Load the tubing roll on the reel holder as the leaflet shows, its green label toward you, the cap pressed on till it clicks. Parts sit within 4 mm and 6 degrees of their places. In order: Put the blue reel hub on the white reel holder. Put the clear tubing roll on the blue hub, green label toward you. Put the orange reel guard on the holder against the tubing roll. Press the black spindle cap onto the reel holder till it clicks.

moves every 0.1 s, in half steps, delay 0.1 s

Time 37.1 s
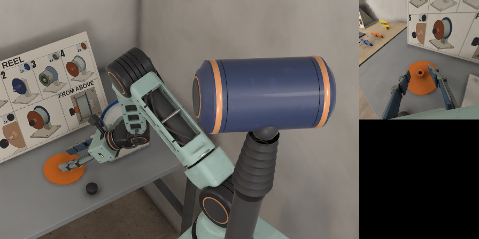C545 R436853553425564515519500598055e485726510

R490524502502500500460
R496512499500502498460
R498504500500500500463
R500502500500500500500
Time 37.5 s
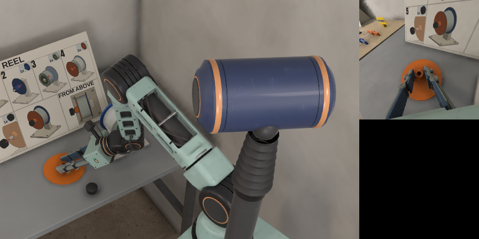C545 R433859553425564515520500598029e483732511

hold
R500500500
R500496500
R500488500
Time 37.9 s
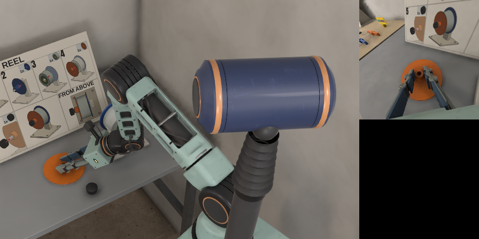C545 R433859553425564515520500598028e483732511

R500466500506496499500
R500448500510490498500e502458474
R500442500515488496500
R498446502517488496500
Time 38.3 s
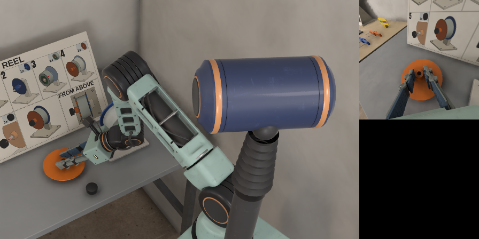C545 R433852553425565515517496599028e484726508

R500464500512490498500
R500480500506494499500
hold
R500498500
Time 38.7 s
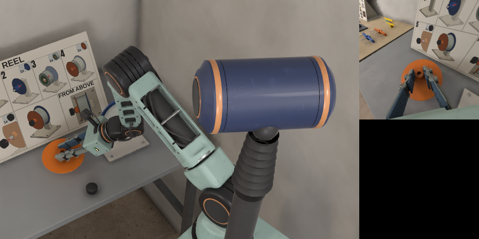C545 R433844553425565516509487599028e485719503

hold
hold
R504498501502498498500
R508498499506494499500
R517494494513488496500
